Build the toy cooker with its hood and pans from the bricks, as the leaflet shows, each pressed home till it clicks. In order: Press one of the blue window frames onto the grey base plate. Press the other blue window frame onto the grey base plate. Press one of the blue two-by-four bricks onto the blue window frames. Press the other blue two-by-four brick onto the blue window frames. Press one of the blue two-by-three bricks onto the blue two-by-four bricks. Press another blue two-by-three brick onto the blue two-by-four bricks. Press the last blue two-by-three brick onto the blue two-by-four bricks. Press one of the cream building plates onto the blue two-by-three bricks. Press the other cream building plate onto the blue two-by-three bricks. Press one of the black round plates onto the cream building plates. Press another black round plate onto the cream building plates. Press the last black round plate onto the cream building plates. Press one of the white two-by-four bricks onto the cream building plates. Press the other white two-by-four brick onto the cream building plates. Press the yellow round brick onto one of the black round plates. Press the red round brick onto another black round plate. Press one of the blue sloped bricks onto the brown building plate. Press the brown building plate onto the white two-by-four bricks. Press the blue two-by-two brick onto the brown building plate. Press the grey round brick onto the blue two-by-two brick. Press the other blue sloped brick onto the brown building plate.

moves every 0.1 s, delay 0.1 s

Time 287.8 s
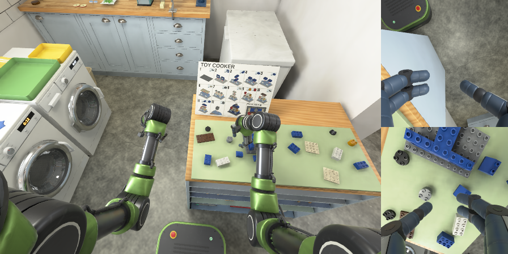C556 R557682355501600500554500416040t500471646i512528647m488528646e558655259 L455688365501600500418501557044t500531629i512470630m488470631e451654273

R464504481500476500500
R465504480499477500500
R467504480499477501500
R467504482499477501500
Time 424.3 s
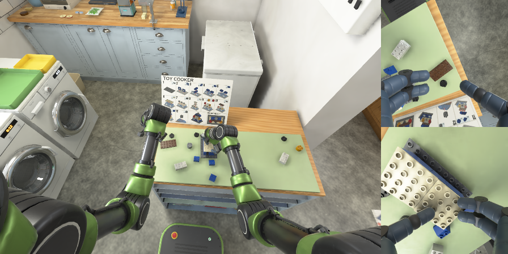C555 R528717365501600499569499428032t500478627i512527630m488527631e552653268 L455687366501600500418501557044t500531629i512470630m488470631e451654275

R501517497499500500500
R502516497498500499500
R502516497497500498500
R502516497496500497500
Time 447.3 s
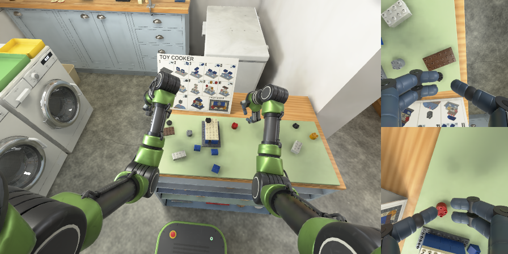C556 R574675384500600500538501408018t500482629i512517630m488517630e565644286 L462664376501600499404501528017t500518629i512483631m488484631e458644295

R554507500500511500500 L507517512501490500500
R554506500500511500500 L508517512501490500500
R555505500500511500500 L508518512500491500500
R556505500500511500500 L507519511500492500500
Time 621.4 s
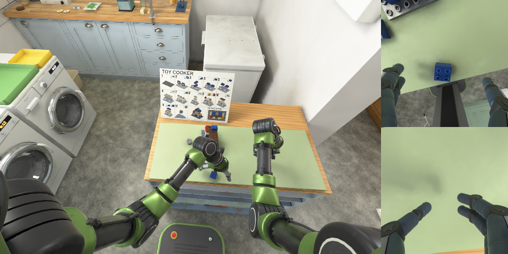C556 R592702347500600500401500513042t500470645i512529646m488529646e560654264 L530707323500600501591501458126t500575646i512426647m488426646e458655264

Lt500488500i500512500m500513500
Li500512500m500512500
Lt500490499i500511499m500511499
Lt500489500i500511500m500512500
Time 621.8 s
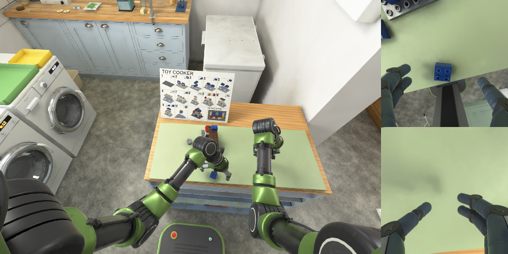C556 R592702347500600500401500513042t500470645i512529646m488529646e560654264 L530707323500600501591501458108t500564646i512438647m488439647e458655264

Lt500489500i500511500m500512500
Lt500488500i500512500m500513500
Lt500489500i500512500m500512500
Lt500489500i500512500m500512500
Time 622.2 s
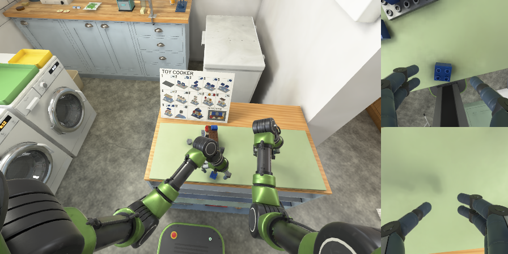C556 R592702347500600500401500513042t500470645i512529646m488529646e560654264 L530707323500600501591501458076t500548646i512454647m488455646e458655264

Lt500489500i500512500m500512500
Lt500489500i500512500m500512500
Lt500489500i500510500m500505500
Lt500495500i500505500m500505500
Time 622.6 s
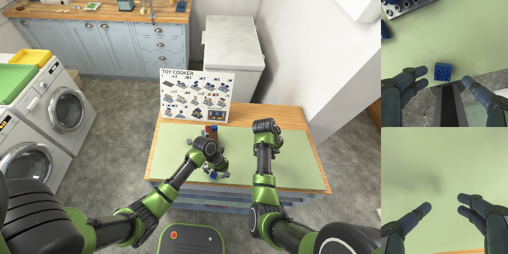C556 R592702347500600500401500513042t500470645i512529646m488529646e560654264 L530707323500600501591501458053t500537646i512466647m488467647e458655264

Li500501500m500501500
Lt500496499i500504499m500505499
Lt500497500i500502500m500502500
Lt500496499i500503500m500503500
Lt500499500i500500501m500500501
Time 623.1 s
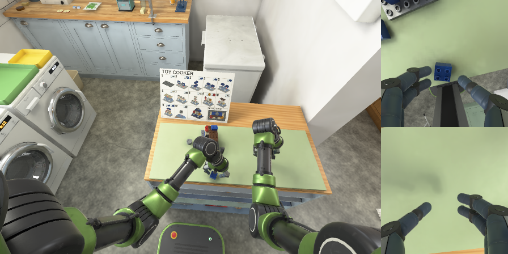C556 R592702347500600500401500513042t500470645i512529646m488529646e560654264 L530707323500600501591501458040t500529645i512472647m488472646e458655264

hold
Lt500501500i500499500m500499500
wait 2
L497504499499501500500
L495509499
L495512499499501500500
L497512499
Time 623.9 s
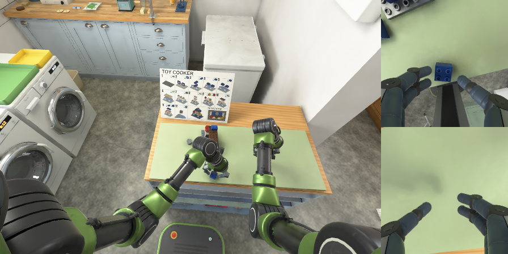C556 R592702347500600500401500513042t500470645i512529646m488529646e560654264 L529709323500600500590500457042t500530645i512471647m488471647e458655264

L498510499
L499508499
L499506499
L499504499
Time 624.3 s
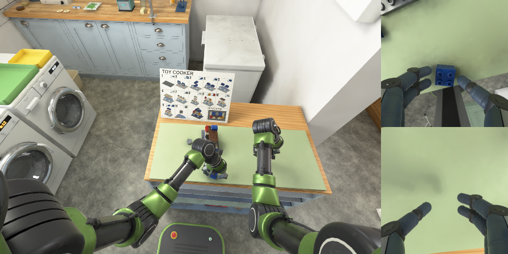C556 R592702347500600500401500513042t500470645i512529646m488529646e560654264 L529712323500600500590500457042t500530645i512471647m488471647e458656264

hold
hold
hold
Lt500496500i500505500m500504500
Lm500505500
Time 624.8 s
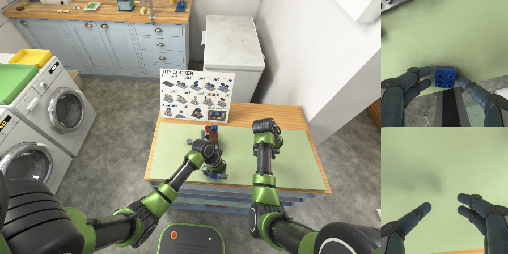C556 R592702347500600500401500513042t500470645i512529646m488529646e560654264 L529713323500600500590500457042t500530645i512471647m488471647e458656264

Lt500496500i500505500m500505500
Lt500496500i500505500m500505500
Lt500496500i500505500m500505500
Lt500496500i500505500m500505500
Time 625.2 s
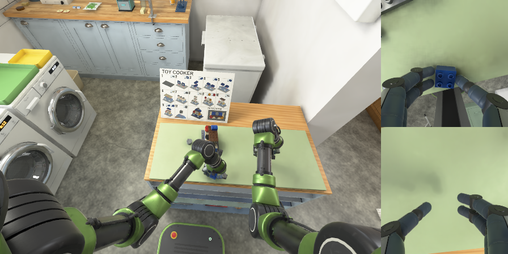C556 R592702347500600500401500513042t500470645i512529646m488529646e560654264 L529713323500600500590500457032t500525645i512477647m488476647e458656264

Lt500499500i500501500m500501500
Lt500497499i500503499m500502499
Lt500493498i500505498m500505498
hold
Li500506498
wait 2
L499498499i500505499
L499496499
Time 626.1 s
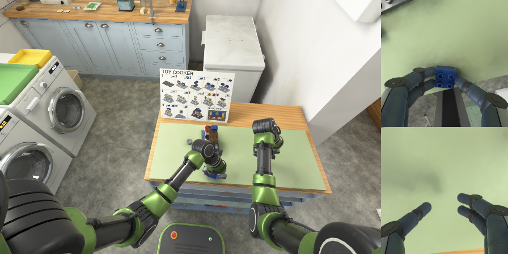C556 R592702347500600500401500513042t500470645i512529646m488529646e560654264 L529713323500600500590500457028t500524645i512479647m488479646e458656264

L499494499
L499493499
hold
hold
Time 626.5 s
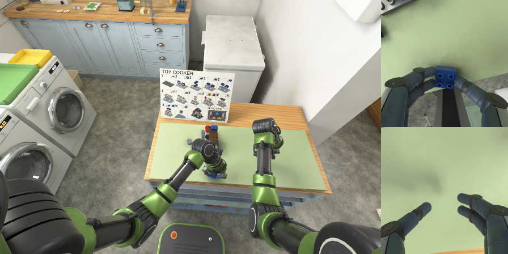C556 R592702347500600500401500513042t500470645i512529646m488529646e560654264 L528711323500600500590500457028t500524645i512479647m488479646e458656264

hold
hold
L500491502
L500482506500498500500
L501471512500496500500
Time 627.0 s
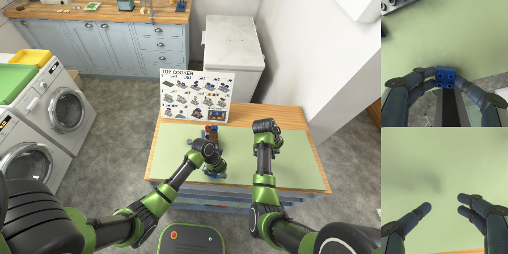C556 R592702347500600500401500513042t500470645i512529646m488529646e560654264 L528711323500600500590500457028t500524645i512479647m488479646e458656264

L502464518500495500500
L503459524501493500500
L502458528501492500500
L502459533501491500500
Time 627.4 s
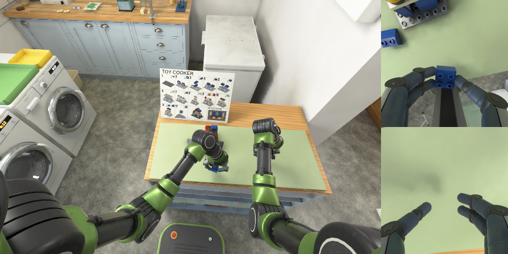C556 R592702347500600500401500513042t500470645i512529646m488529646e560654264 L529698330500600500593500463028t500524645i512479647m488479646e461654269

L502463537500490500500
L502468541500489500500
L502474545501487500500
L503483548501487500500
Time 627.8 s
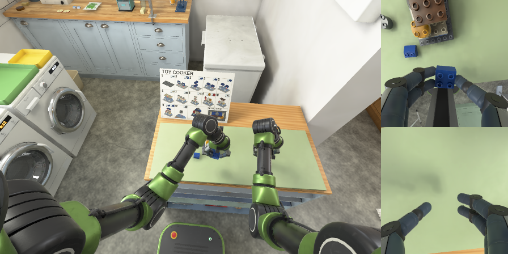C556 R592702347500600500401500513042t500470645i512529646m488529646e560654264 L530687341500600500596500472028t500524645i512479647m488479646e465651277

L503491551501486500500
L502499552501486500500
L500503551502486500500
L500506543502488500500
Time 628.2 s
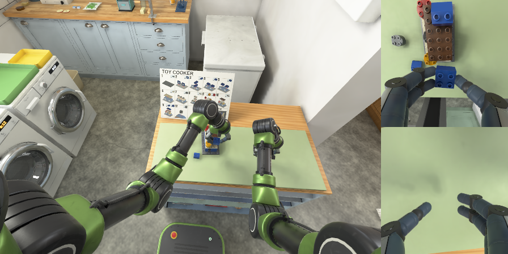C556 R592702347500600500401500513042t500470645i512529646m488529646e560654264 L531683358500600501599501488028t500524645i512479647m488479646e469646288

L500507532502491500500
L500505519
hold
L499500502501499499500
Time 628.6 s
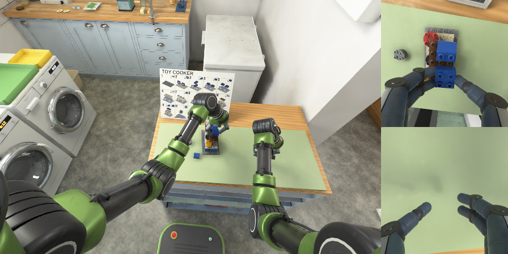C556 R592702347500600500401500513042t500470645i512529646m488529646e560654264 L532686370499600502600501500028t500524645i512479647m488479646e472641295

hold
hold
L499499499
hold
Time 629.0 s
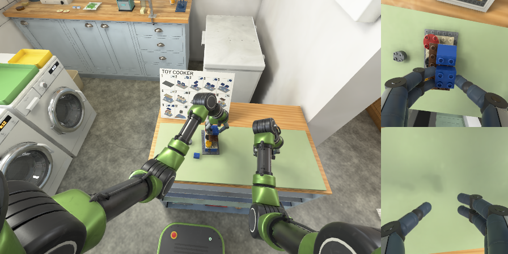C556 R592702347500600500401500513042t500470645i512529646m488529646e560654264 L532686371500600502600500500028t500524645i512479647m488479646e472641295

L498500500499500499500
L498501500
L498502500
L498502499
L498502499500501500500
